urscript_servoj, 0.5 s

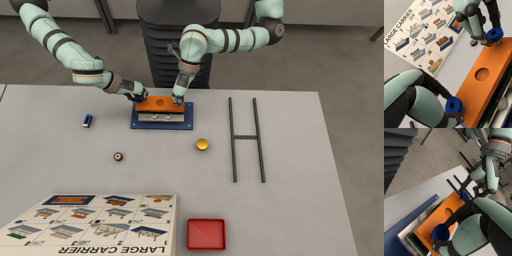R joints 47 48 -55 93 115 -74 -35, 429 -127 130, 0 0 -100, -9 100 0, 13, tips 13 21 104, 13 57 105, 5 37 55. L joints 37 22 -51 108 47 -99 79, 428 13 129, 0 0 -100, -95 32 0, 13, tips 13 -21 104, 13 -55 106, 6 -38 53. Torso joints 397. Base. Camera 814 40 792, -39 2 -92, -1 100 3
servoj([0.8279, 0.8343, -0.9583, 1.6158, 2.0115, -1.2855, -0.6022]) # right
rq_move(213) # right
set_thumb([0.013, 0.021, 0.104]) # right
set_index([0.013, 0.057, 0.105]) # right
set_middle([0.005, 0.037, 0.055]) # right
servoj([0.6494, 0.3867, -0.8935, 1.8780, 0.8159, -1.7347, 1.3792]) # left
rq_move(213) # left
set_thumb([0.013, -0.021, 0.104]) # left
set_index([0.013, -0.055, 0.106]) # left
set_middle([0.006, -0.038, 0.053]) # left
set_torso([0.397])
set_base([0.000, 0.000, 0.0000])

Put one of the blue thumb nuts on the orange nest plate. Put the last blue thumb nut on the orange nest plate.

servoj([0.8146, 0.8210, -0.9609, 1.5967, 1.9981, -1.2757, -0.6222]) # right
rq_move(255) # right
set_thumb([0.014, 0.026, 0.103]) # right
set_index([0.014, 0.053, 0.104]) # right
servoj([0.6388, 0.3866, -0.9064, 1.8615, 0.7884, -1.7009, 1.3690]) # left
rq_move(255) # left
set_thumb([0.014, -0.032, 0.102]) # left
set_index([0.014, -0.044, 0.102]) # left
set_middle([0.006, -0.038, 0.054]) # left
